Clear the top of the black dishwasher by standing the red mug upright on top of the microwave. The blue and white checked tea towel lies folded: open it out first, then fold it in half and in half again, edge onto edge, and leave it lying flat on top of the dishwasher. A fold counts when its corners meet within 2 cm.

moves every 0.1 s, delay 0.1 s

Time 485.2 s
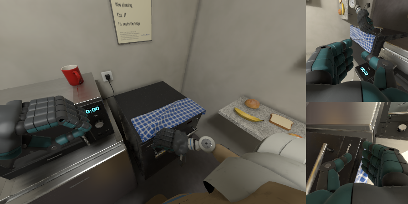C539 R507650335414543528459410513032t500470680i543528684m514528684r486528684l457528684e611604250 L438565301568551552463586465026t500527680i543476683m514476683r486476683l457476683e380598220 E469539

R500498499
hold
R500497499t500503500i500497500m500497500r500497500l500497500
R501488502498501497500t500505500i500495500m500495500r500495500l500495500
R503478505497503493500i500495500m500495500r500495500l500495500
R504470509497504491500t500505500i500495500m500495500r500495500l500495500
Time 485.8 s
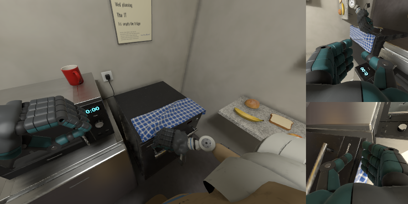C539 R507648335415545528457411514028t500471680i543525684m514525684r486525684l457525684e613603252 L438565301568551553463586465026t500527680i543476683m514476683r486476683l457476683e380598220 E469539

R504466512496505489500t500505500i500495500m500495500r500495500l500495500
R504468517495506487500t500505500i500496500m500496500r500496500l500496500
R504473523494507486500t500502500i500499500m500499500r500499500l500499500
R504479531493509487500t500506498i500497499m500497499r500497499l500497499
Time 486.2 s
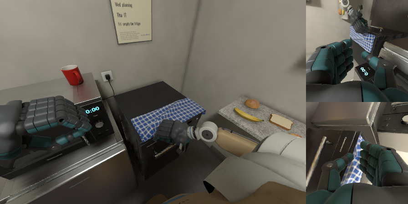C539 R509636341426560530444420523017t500476680i543519684m514519684r486519684l457519684e623590269 L438565301568551553463586465026t500527680i543476683m514476683r486476683l457476683e380598219 E469539

R504483537493511487500t500501500i500499500m500499500r500499500l500499500
R504487543493512487500t500504498i500498499m500498499r500498499l500498499
R503489548493511488500t500507498i500497499m500497499r500497499l500497499
R501491549492511488500t500499500i500500501m500500501r500500501l500500501
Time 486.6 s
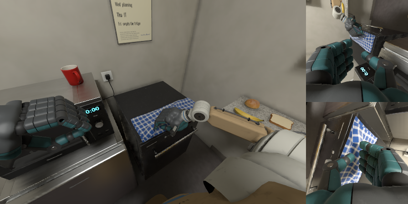C539 R511629356444576532435436540013t500479679i543518683m514518683r486518683l457518683e619586292 L438565301568551553463586465026t500527680i543476683m514476683r486476683l457476683e380598219 E469539

R499493547492511488500t500501500i500499500m500499500r500499500l500499500
R496495542493510489500t500497502i500501501m500501501r500501501l500501501
R494499536494508491500i500501500m500501500r500501500l500501500
R492503531495506493500
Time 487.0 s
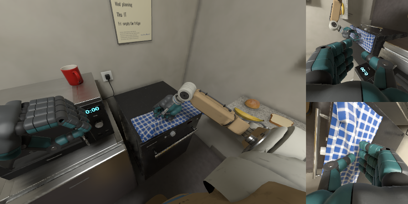C539 R512627377463588530433452557010t500481679i543517683m514517683r486517683l457517683e599595309 L438565300568551553463586464026t500527680i543476683m514476683r486476683l457476683e380598218 E469539

R491506529495505494500
R491510529495505495500
R491513528496505495500
R493516523496505495500
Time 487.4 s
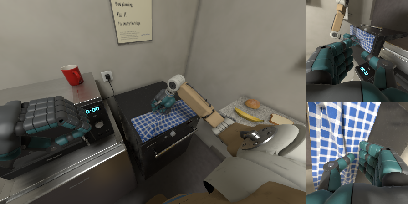C539 R509629391474593525434464566013t500479680i543518683m514518683r486518683l457518683e580600319 L438565300568551553462586465026t500527680i543476683m514476683r486476683l457476683e380598218 E469539

R495518517496505495500
R498518509497503496500
R500516502499501498500
R504512496500501499500
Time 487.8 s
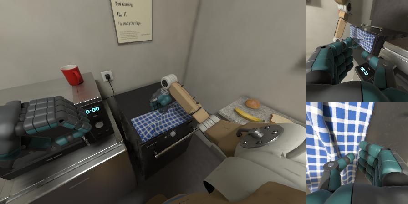C540 R508637400482596521437473573013t500479680i543518683m514518683r486518683l457518683e567601323 L438565300568551552463586465026t500527680i543476683m514476683r486476683l457476683e380598218 E469539

R506508492
R508503489
R509500487
R511499484
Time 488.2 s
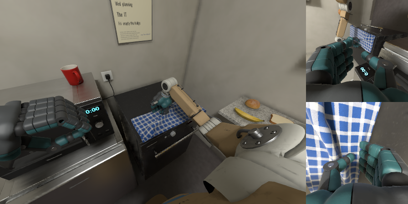C540 R510641398483596521437473573013t500479680i543518683m514518683r486518683l457518683e569603321 L438565300568551552463586465026t500527680i543476683m514476683r486476683l457476683e380598218 E469539

R512498483501499501500
R514498482
R514498481
R514499482500500501500
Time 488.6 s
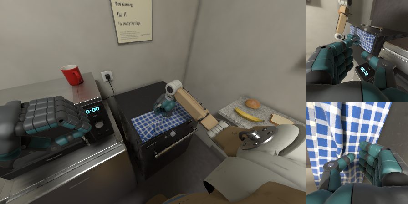C540 R515641391482596522437472572013t500479680i543518683m514518683r486518683l457518683e578604316 L438565300568551552463586465026t500527680i543476683m514476683r486476683l457476683e380598218 E469539

R513499482
R513498481
R514498482501500500500
R514498481501500501500
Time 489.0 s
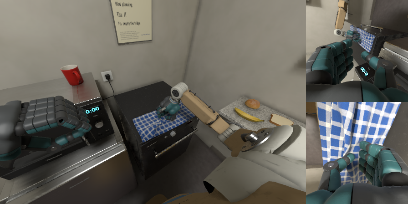C539 R521641384481596522437471572013t500479680i543518683m514518683r486518683l457518683e588602311 L438565300568551552463586465026t500527680i543476683m514476683r486476683l457476683e380598218 E469539

R513498481
R513498481500500501500
R513498482
R513498481501500501500
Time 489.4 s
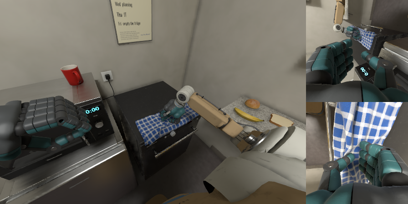C539 R527641377480595524438469572013t500479680i543518683m514518683r486518683l457518683e599598306 L438565300568551552463586465026t500527680i543476683m514476683r486476683l457476683e380598218 E469539

R512497481
R509492482
R505487484
R500484487
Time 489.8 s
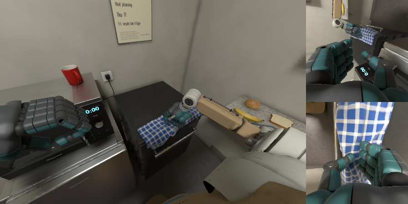C539 R532640369479595525438468572013t500479680i543518683m514518683r486518683l457518683e609591301 L438565300568551552463586465026t500527680i543476683m514476683r486476683l457476683e380598219 E469539

R499484490500500500500
R499489494
hold
hold
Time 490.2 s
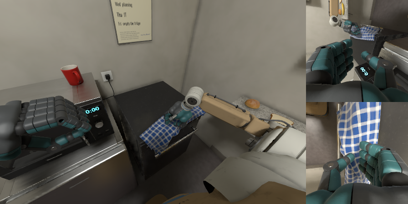C539 R532635365479595525438467572013t500479680i543518683m514518683r486518683l457518683e613585302 L438565300568551552463586465026t500527680i543476683m514476683r486476683l457476683e380598219 E469539

hold
hold
hold
hold
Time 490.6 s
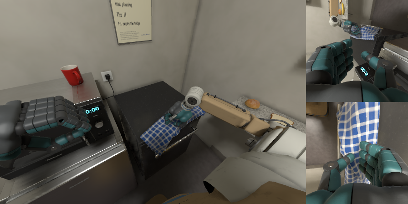C539 R532635365479595525438468572013t500479680i543518683m514518683r486518683l457518683e613585302 L438565300568551552463586465026t500527680i543476683m514476683r486476683l457476683e380598219 E469539

R490495498500498500500
R480492497501496501500
R472492496501495501500
R469493495501494500500
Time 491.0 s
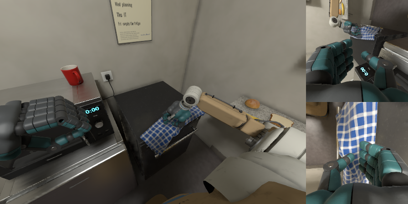C539 R527634365478594524436467570013t500479680i543518683m514518683r486518683l457518683e609589303 L438565300568551552463586465026t500527680i543476683m514476683r486476683l457476683e380598219 E469539

R467495495500494500500
R467496495500494500500
R469498496501495500500
R471499496501497501500
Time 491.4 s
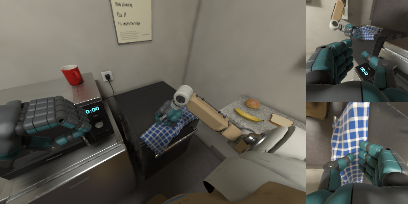C539 R514632363475594523431466564013t500479680i543518683m514518683r486518683l457518683e592604305 L438565300568551552463586465026t500527680i543476683m514476683r486476683l457476683e380598219 E469539

R472501495
R474502495500499500500
R475505496
R476507496
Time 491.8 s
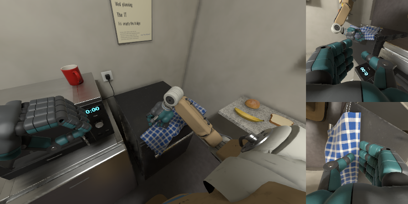C539 R502633362474594522429466561013t500479680i543518683m514518683r486518683l457518683e574615303 L438565300568551552463586465026t500527680i543476683m514476683r486476683l457476683e380598219 E469539

R481508496
R488508497
R494509498
R497510498
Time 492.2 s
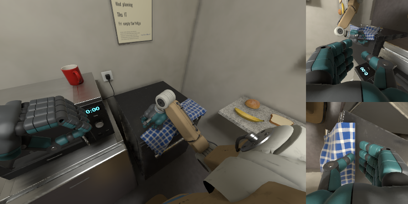C539 R494637361474594522428466561013t500479680i543518683m514518683r486518683l457518683e561620298 L438565300568551552463586465026t500527680i543476683m514476683r486476683l457476683e381598219 E469539

R499509498
R499508499
R498505503
R496501506
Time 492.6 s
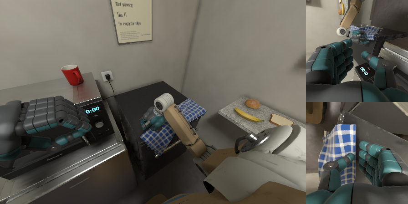C539 R493641360474594522428466561013t500479680i543518683m514518683r486518683l457518683e559622295 L438565300568551553463586465026t500527680i543476683m514476683r486476683l457476683e381598219 E469539

R494500510
R492500512
R492500513
R491500512t500498500
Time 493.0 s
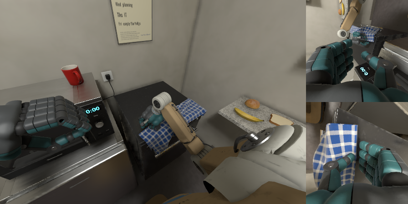C539 R490642365474594522428466561012t500480680i543518683m514518683r486518683l457518683e556621298 L438566301568551553463586465026t500527680i543476683m514476683r486476683l457476683e381598219 E469539

R491500513t500498501
R491500513t500497501
R492500513
R492500512
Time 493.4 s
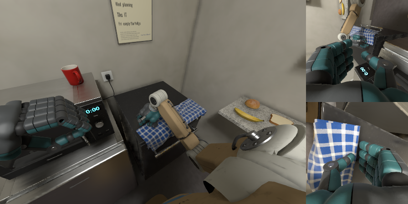C539 R486642370474594522428466561012t500480680i543518683m514518683r486518683l457518683e552620302 L438565300568551553463586465026t500527680i543476683m514476683r486476683l457476683e381598219 E469539

R491500513t500497501
R491500513
R491500513
R492500513t500497501
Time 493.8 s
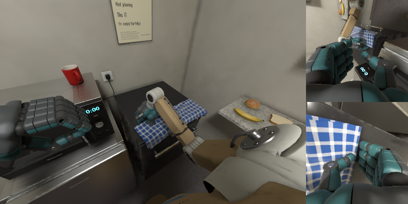C539 R482642376474594522428466561012t500480680i543518683m514518683r486518683l457518683e548618306 L438565300568551553463586465026t500527680i543476683m514476683r486476683l457476683e381598219 E469539

R493500512
R495500509t500497502
R497500505
hold
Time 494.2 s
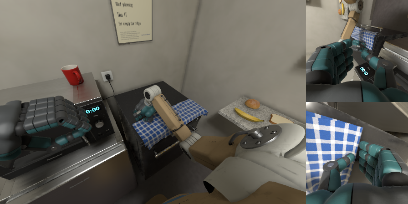C539 R479642380474594522428466561013t500479680i543518683m514518683r486518683l457518683e545615310 L438565300568551553463586465026t500527680i543476683m514476683r486476683l457476683e381598219 E469539

hold
hold
hold
hold
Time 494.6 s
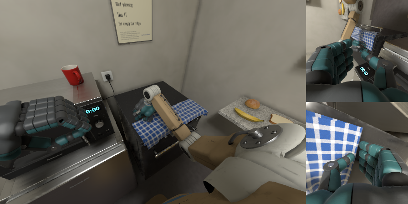C539 R479641381474594522428466561013t500479681i543518683m514518683r486518683l457518683e545615310 L438565300568551553463586465026t500527680i543476683m514476683r486476683l457476683e381598219 E469539

hold
Rt500498500
hold
hold
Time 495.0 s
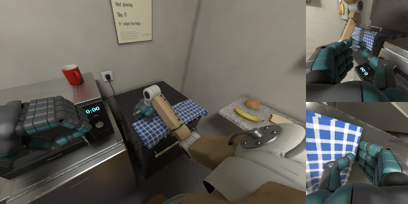C539 R479641381474594522428466561013t500479681i543518683m514518683r486518683l457518683e545615310 L438565300568551553463586465026t500527680i543476683m514476683r486476683l457476683e381598219 E469539

hold
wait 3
R501495499
R503489500
R508485504t500499501
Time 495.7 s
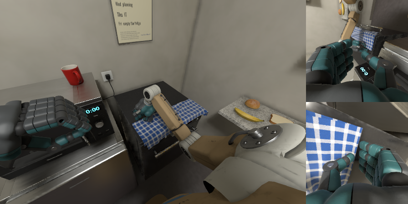C539 R479640381474594522428466561014t500478680i543518683m514518683r486518683l457518683e545615310 L438565300568551552463586465026t500527680i543476683m514476683r486476683l457476683e381598219 E469539

R515485507t500501500
R521489510
R526494513
R528498515
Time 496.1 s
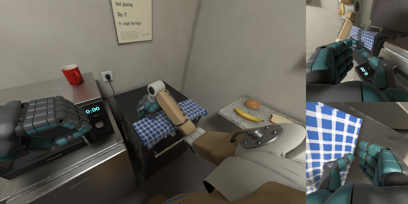C539 R486636385474594522428466561014t500478681i543518683m514518683r486518683l457518683e551612314 L438565300568551553463586465026t500527680i543476683m514476683r486476683l457476683e381598218 E469539

R528499516
R527499515
R525500513
R520501509
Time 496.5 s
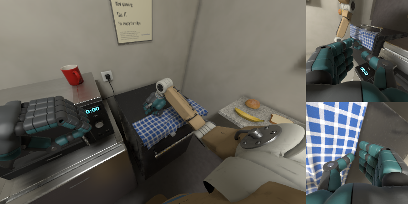C540 R497636391474594522428466561014t500478681i543518683m514518683r486518683l457518683e563607318 L438565300568551553463586465026t500527680i543476683m514476683r486476683l457476683e380598218 E469539

R514503506
R507505503
R504508501
R502509500
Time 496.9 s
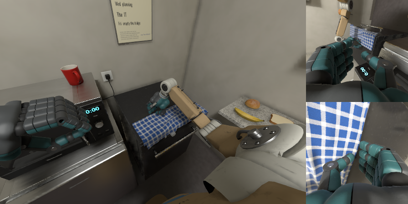C540 R502639394474594522428466561014t500478681i543518683m514518683r486518683l457518683e568605319 L438565300568551552463586465026t500527680i543476683m514476683r486476683l457476683e380598218 E469539

R501509500
R499505501
R497501504
R495500508
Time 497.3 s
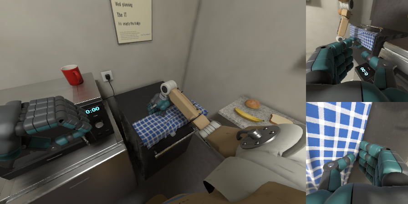C539 R502642396474594522428466561012t500480680i543518683m514518683r486518683l457518683e568606319 L438565300568551553463586465026t500527680i543476683m514476683r486476683l457476683e380598219 E469539

R495500510
R494500511
R494500511
R494500512
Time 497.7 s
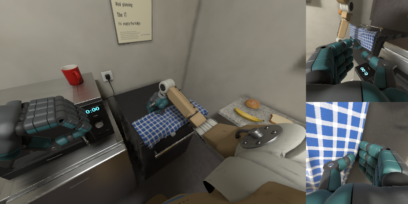C539 R500642400474594522428466561012t500480680i543518683m514518683r486518683l457518683e564604321 L438565300568551553463586465026t500527680i543476683m514476683r486476683l457476683e380598219 E469539

R494500512t500498501
R494500511
R495500511
R495500510
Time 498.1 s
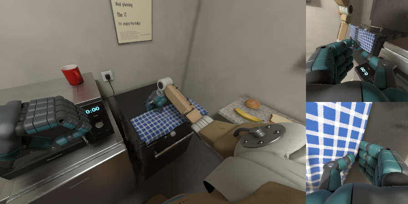C539 R497642405474594522428466561012t500480680i543518683m514518683r486518683l457518683e560602324 L438565300568551553463586465026t500527680i543476683m514476683r486476683l457476683e380598219 E469539

R496499507t500497501
R497495503
R499488500
R501479497
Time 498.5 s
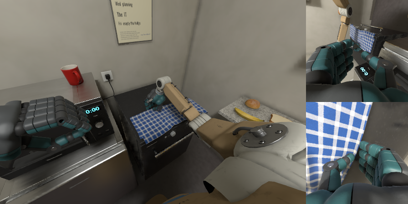C540 R496641408474594522428466561014t500478680i543518683m514518683r486518683l457518683e557601326 L438565300568551552463586465026t500527680i543476683m514476683r486476683l457476683e381598218 E469539

R503473494t500501500
R507470487
R511470482
R512474479
